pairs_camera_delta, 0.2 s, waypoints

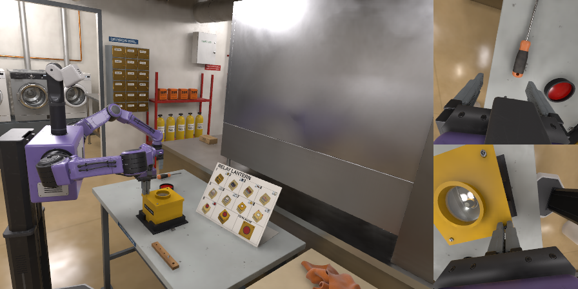R -363 241 1445, -8 96 28, -82 10 -57, 8. L -418 145 1964, -8 96 28, 68 26 -69, 94. Base. Camera 809, 8 -96 -28

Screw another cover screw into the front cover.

R: position x=+1 y=-1 z=-1 rotation rx=-3.1 ry=+31.6 rz=+9.1 grip=-8 | L: position x=+0 y=+0 z=+0 | base forward=+0 left=+0 turn_left=+0.0
